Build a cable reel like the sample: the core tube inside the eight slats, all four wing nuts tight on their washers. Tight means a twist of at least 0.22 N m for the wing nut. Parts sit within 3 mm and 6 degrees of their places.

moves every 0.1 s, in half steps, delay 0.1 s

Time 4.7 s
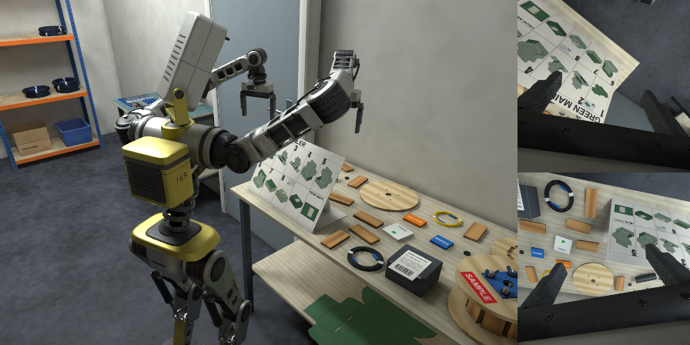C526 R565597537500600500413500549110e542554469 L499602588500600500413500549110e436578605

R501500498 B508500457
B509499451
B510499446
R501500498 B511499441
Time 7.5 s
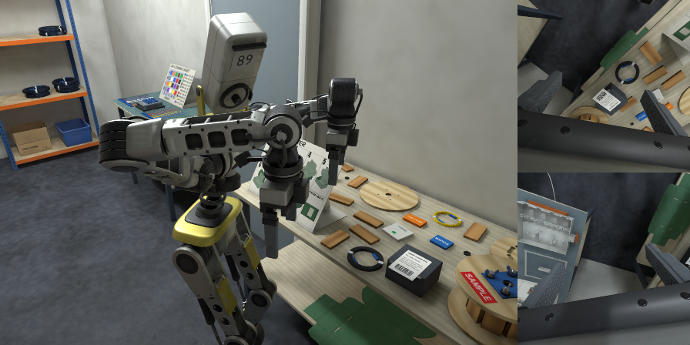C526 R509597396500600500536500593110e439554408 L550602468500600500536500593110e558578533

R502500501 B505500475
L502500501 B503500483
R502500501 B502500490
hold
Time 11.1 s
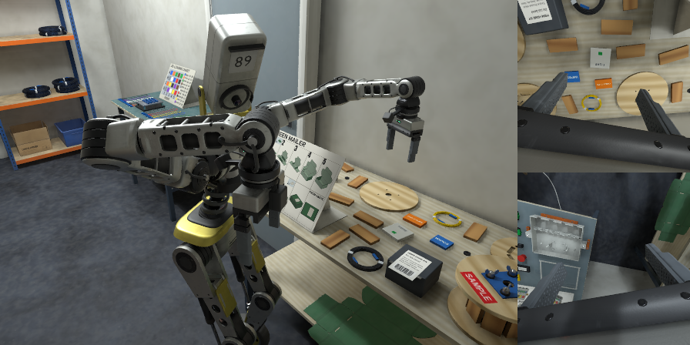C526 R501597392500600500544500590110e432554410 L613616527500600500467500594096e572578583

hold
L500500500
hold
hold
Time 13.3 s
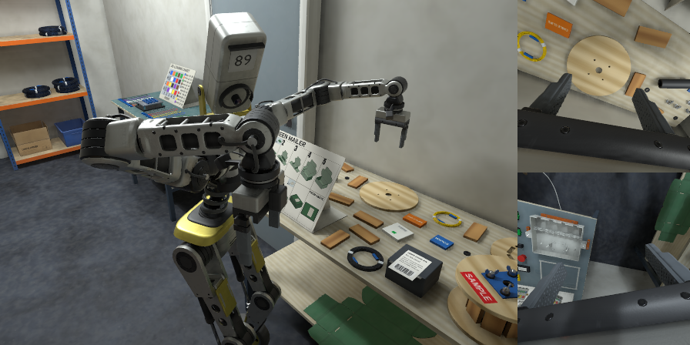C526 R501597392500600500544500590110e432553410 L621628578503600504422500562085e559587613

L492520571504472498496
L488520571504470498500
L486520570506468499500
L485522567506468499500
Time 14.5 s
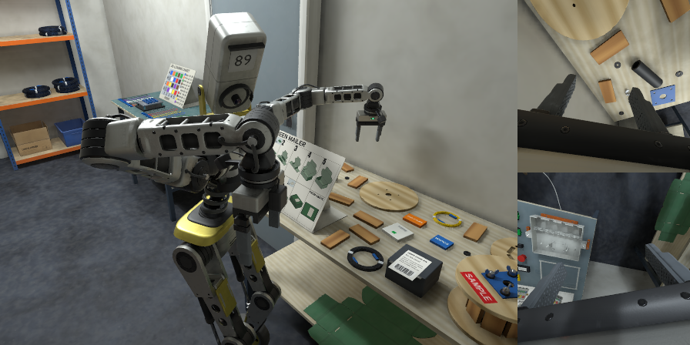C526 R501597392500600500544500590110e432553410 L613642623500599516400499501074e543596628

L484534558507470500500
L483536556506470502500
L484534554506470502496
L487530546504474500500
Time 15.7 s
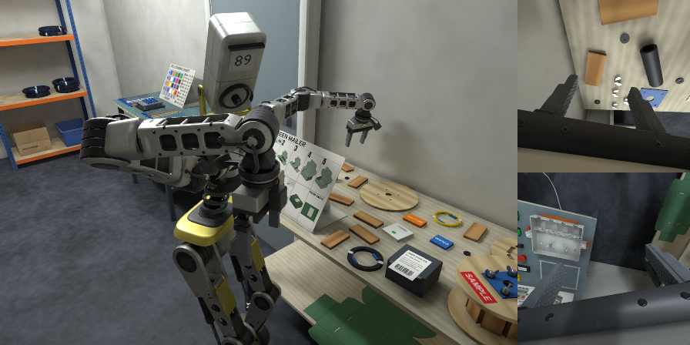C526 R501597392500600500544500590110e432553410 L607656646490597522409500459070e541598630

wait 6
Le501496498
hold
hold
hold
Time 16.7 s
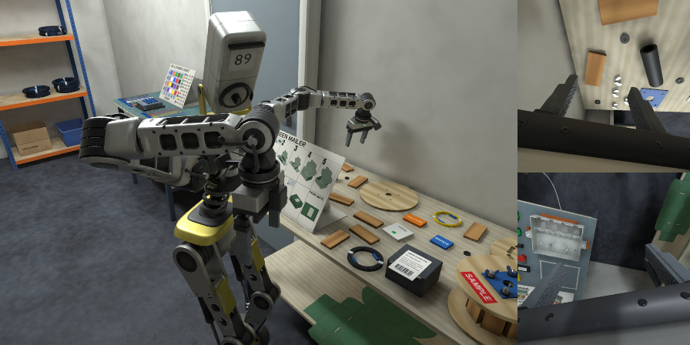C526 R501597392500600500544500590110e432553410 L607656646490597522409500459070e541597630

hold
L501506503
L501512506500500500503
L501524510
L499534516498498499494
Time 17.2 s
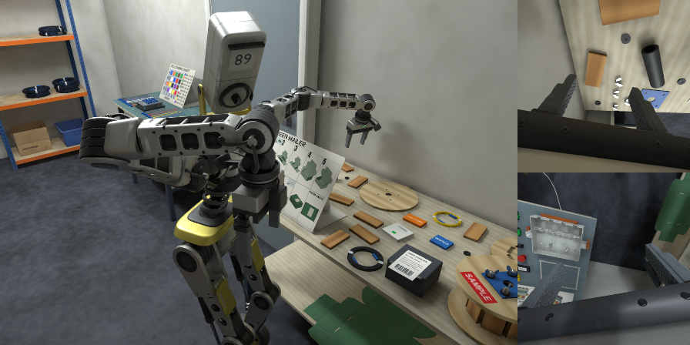C526 R501597392500600500544500590110e432553410 L607658646490597522409500459073e541597629

L496544521
L496548524498498499500
L496550524497498498500
L498550522497498498497
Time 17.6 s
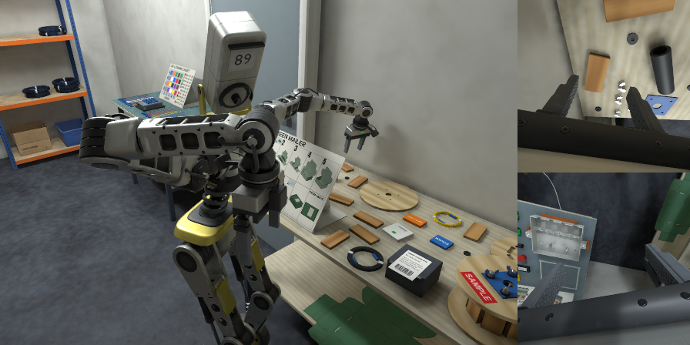C526 R501597392500600500544500590110e432553410 L607667651490597521409500458067e542598629

L497546519
L496538517
L500528512498500499500
L502518508
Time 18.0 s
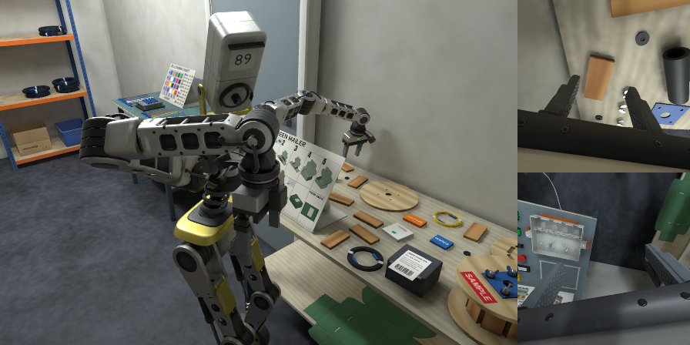C526 R501597392500600500544500590110e432553410 L606677655491598519410500457064e545600627

L501508506
hold
hold
L500506500
L499514502
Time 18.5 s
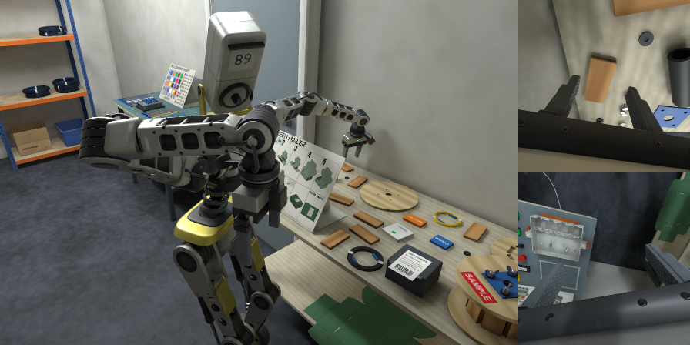C526 R501597392500600500544500590110e432553410 L606678656491598519410500457064e546601626

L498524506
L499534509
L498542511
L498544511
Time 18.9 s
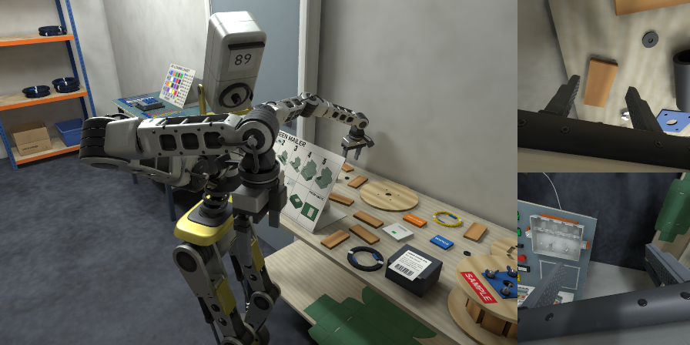C526 R501597392500600500544500590110e432553410 L606683657491598519410500457064e548602624

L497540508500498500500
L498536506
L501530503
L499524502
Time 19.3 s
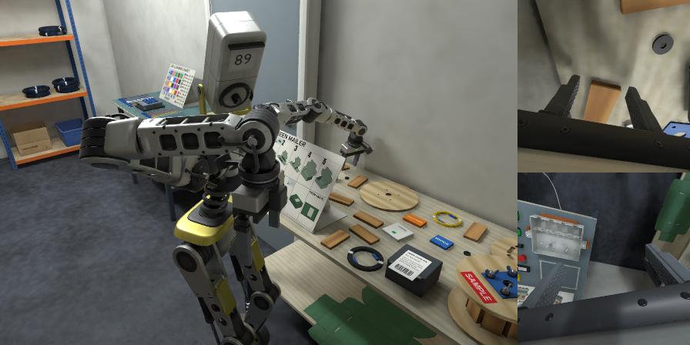C526 R501597392500600500544500590110e432553410 L606692659491598518410500457064e552607621

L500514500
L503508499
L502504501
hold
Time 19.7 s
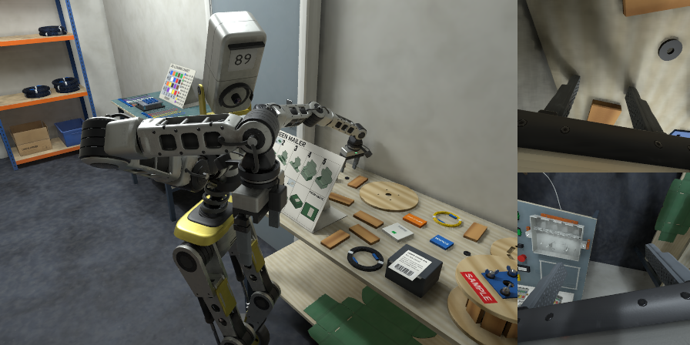C526 R501597392500600500544500590110e432553410 L606696659491598518410500457064e553610618

hold
L496498502500500500503
L491494506500500500496
L484488511
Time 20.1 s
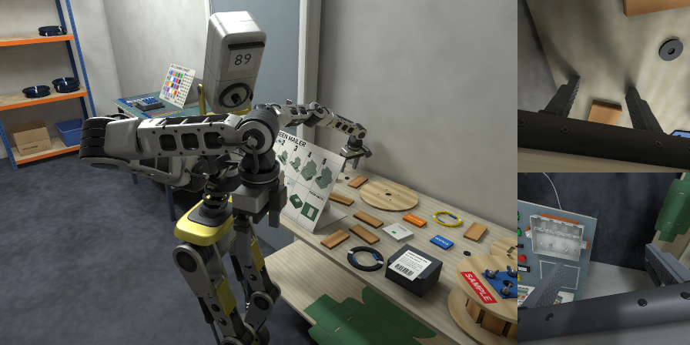C526 R501597392500600500544500590110e432553410 L606695659491598518410500457067e553610619

L477484516500502500492
L478486524
L479494529
L480500530
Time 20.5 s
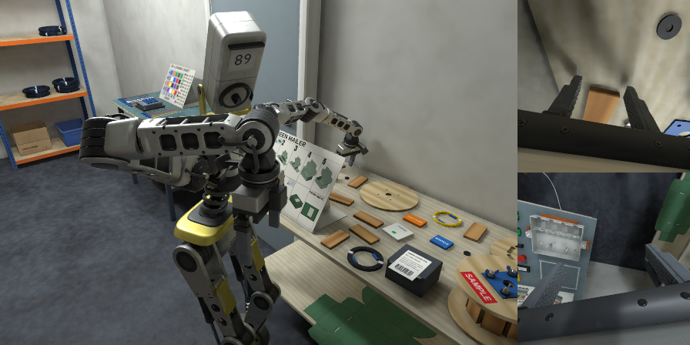C526 R501597392500600500544500590110e432553410 L602693662491598519410500457059e549607623

L483504527
L487510516
L495514508
L498512503
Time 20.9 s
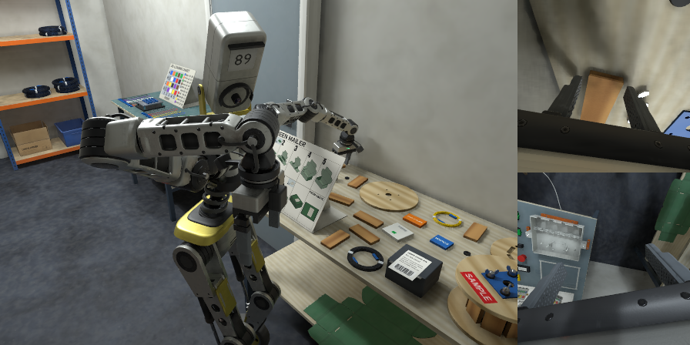C526 R501597392500600500544500590110e432553410 L598694668491598518410500457059e548607624

L498508503
hold
hold
hold
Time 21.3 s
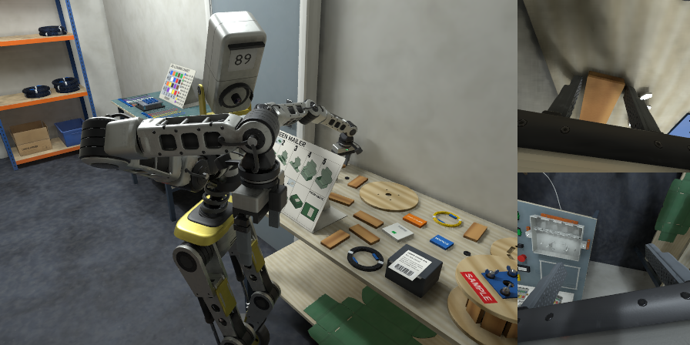C526 R501597392500600500544500590110e432553410 L597695668491598518410500457059e548609623

L500502500
L500502500500500500460
L500502500500500500460
L498502499500500500460
L500502500500500500490
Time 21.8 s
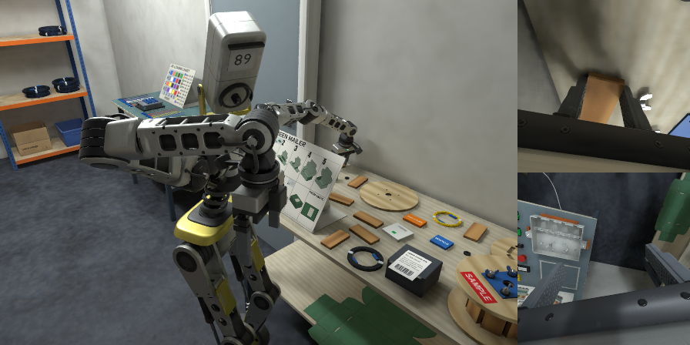C526 R501597392500600500544500590110e432553410 L598696668492598518410500457045e548609623

L500502500500500500490
L500502500500500500490
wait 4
L500498500
L498490499
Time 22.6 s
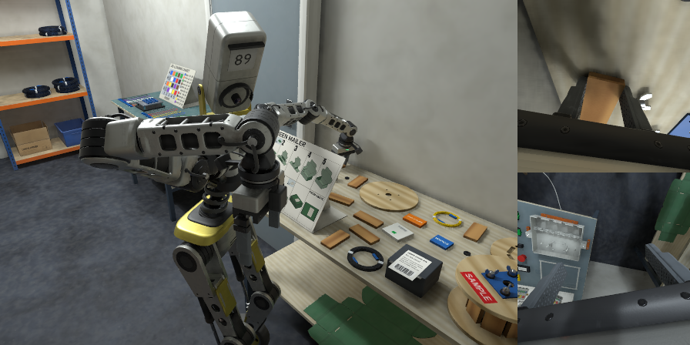C526 R501597392500600500544500590110e432553410 L597696668491598518410500457045e548609623

L499480497
L499470497
L500462493
L499458490
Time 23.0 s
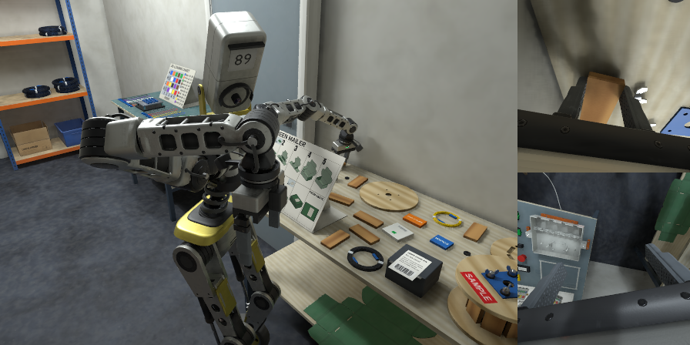C526 R501597392500600500544500590110e432553410 L597691668491598519410500457045e546606625

L499454483500502500500
L500452478500504500500
L502450475500506500500
L503450473500506500500
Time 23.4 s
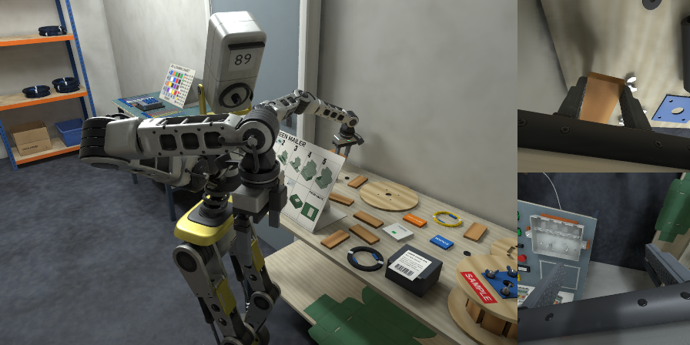C526 R501597392500600500544500590110e432553410 L597681664492598519409501459045e540600630

L504450472500506500500
L505450470499506502500
L505448470499508502500
Re500500500 L505448470500508500500e483502508
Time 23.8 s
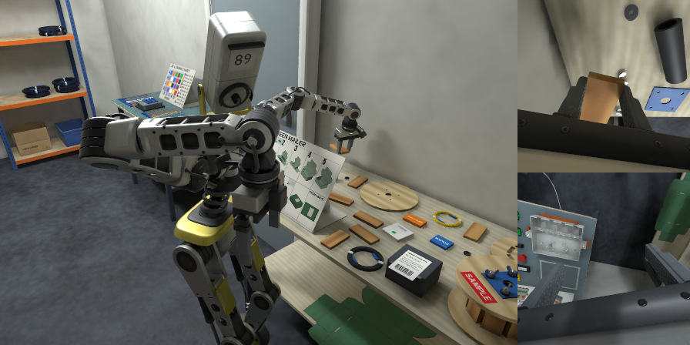C526 R501597392500600500544500590110e432553410 L598670658493598519407500464045e534597633

L505452474500506500500
L502460478500504500500
L501474484
L502482489500502500500
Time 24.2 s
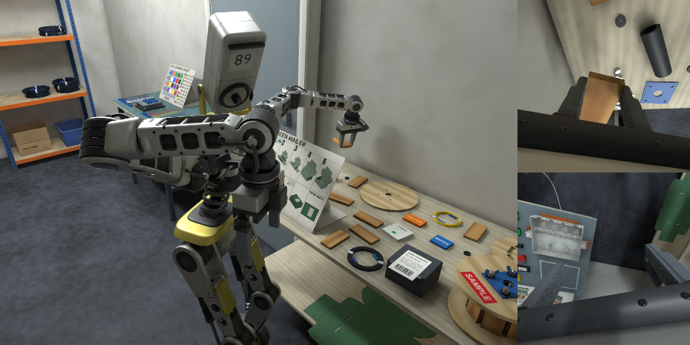C526 R501597392500600500544500590110e432553410 L599660652494598520405501468045e531597635

hold
hold
L500500500
hold
L501500498502502501500
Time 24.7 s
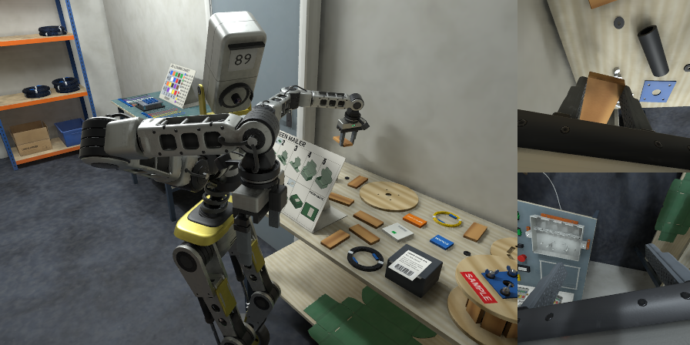C526 R501597392500600500544500590110e432553410 L599658651494598519405501469045e531597635

L502498494502504501500
L503494488500508500500
L507488478500514500500
L509484468500520500500
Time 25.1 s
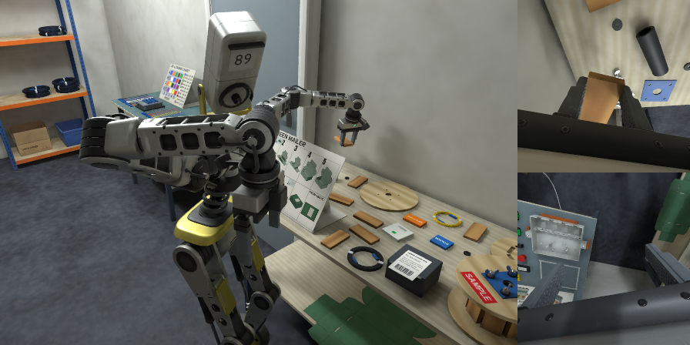C526 R501597392500600500544500590110e432553410 L600658649495598520404500473045e531597635

L514480457500528500500
L514478452499530502500
L515476448499532502500
L515474448500532500500
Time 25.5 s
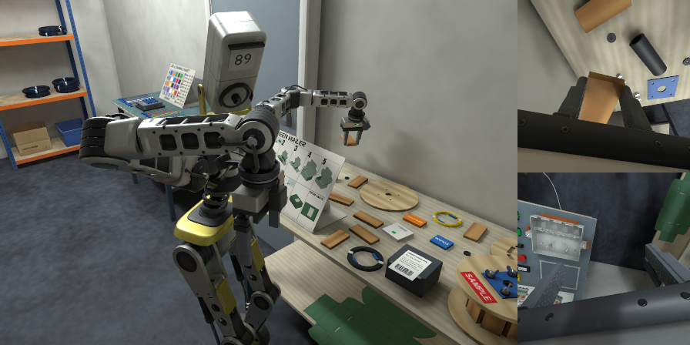C526 R501597392500600500544500590110e432553410 L602653640498598521400500493045e531597635

L514474449500532500500
L514476449498532499500
L515478450500532500500
L515478450500532500500
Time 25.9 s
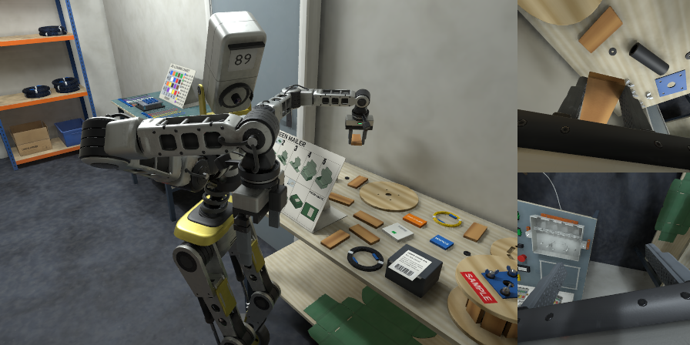C526 R501597392500600500544500590110e432553410 L605648629504598520401500517045e533597634

L515478450500532500500
L516476449500532500500
L516476449499532502500
L515476450499532502500
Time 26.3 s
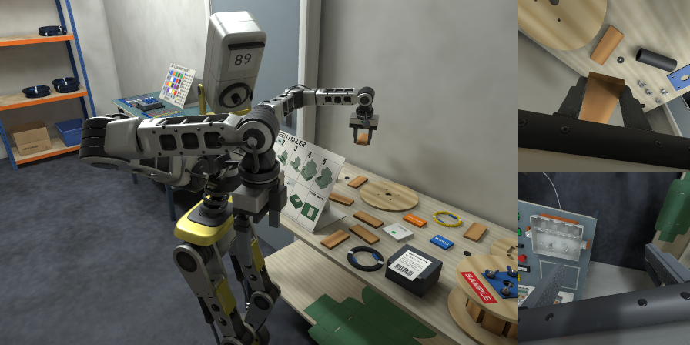C526 R501597392500600500544500590110e432553410 L609643618508598519408500540045e536596632

L515476448500532500500
L513476447500532500500
L513478447498532499500
L511480445499532497500
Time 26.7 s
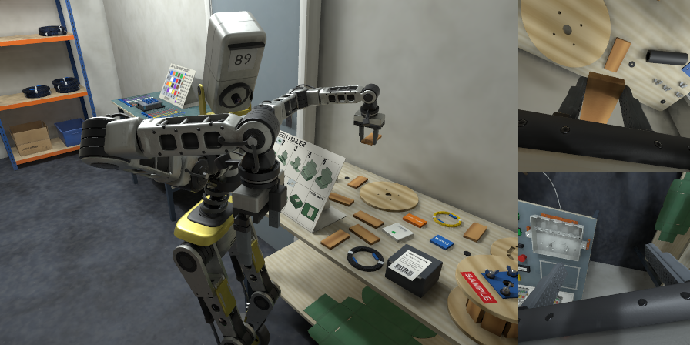C526 R501597392500600500544500590110e432553410 L612638607512598516421500561045e540596630

L507484445501532498500
L504486443501532498500
L501486443499532497500
L498484444499532497500
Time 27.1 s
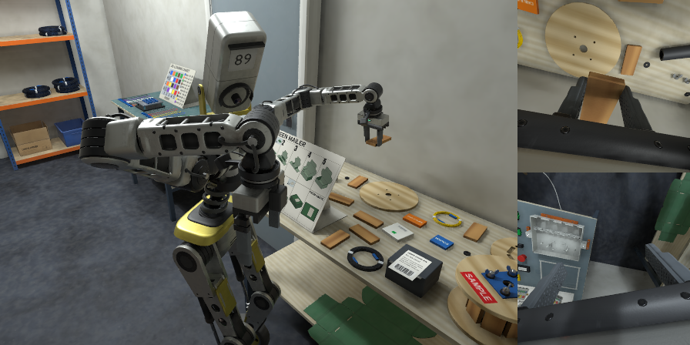C526 R501597392500600500544500590110e432553410 L613634595518598513437501578045e544596627

L496486443499532497500
L497486441499532497500
L499488442501532498500
L499488442501530498500e518490483
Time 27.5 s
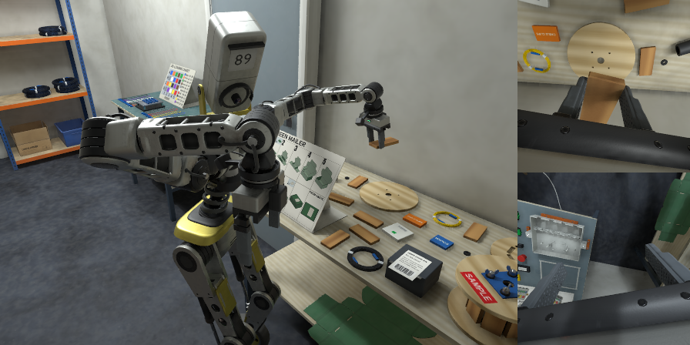C526 R501597392500600500544500590110e432553410 L613631583522597508458502591045e547595625

L499488442499532497500e517488485
L501490443499532497500
L501490443499532497500
L501488443499532497500
